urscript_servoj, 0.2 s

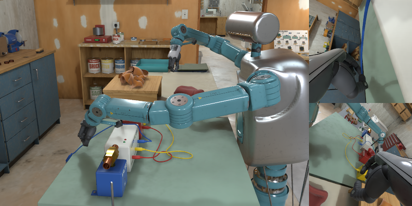R joints 121 62 -86 102 124 -76 -34, 481 -228 222, 0 0 -100, 21 98 0, 12, tips 17 27 106, 18 66 108, 6 43 74. L joints 90 27 -67 37 87 -51 -60, 767 294 31, 30 22 -93, -59 81 0, 0, tips 18 -37 107, 19 -51 108, 6 -43 74. Torso joints 198. Camera 262 1313 570, 20 -93 -32, -98 -21 0
servoj([2.1116, 1.0785, -1.5009, 1.7838, 2.1626, -1.3338, -0.5977]) # right
rq_move(222) # right
set_thumb([0.017, 0.027, 0.106]) # right
set_index([0.018, 0.066, 0.108]) # right
set_middle([0.006, 0.043, 0.074]) # right
servoj([1.5767, 0.4735, -1.1756, 0.6482, 1.5187, -0.8946, -1.0389]) # left
rq_move(255) # left
set_thumb([0.018, -0.037, 0.107]) # left
set_index([0.019, -0.051, 0.108]) # left
set_middle([0.006, -0.043, 0.074]) # left
set_torso([0.198])

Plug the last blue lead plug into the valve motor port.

rq_move(221) # right
rq_move(254) # left
set_thumb([0.018, -0.045, 0.103]) # left
set_index([0.020, -0.043, 0.103]) # left
set_middle([0.006, -0.043, 0.073]) # left
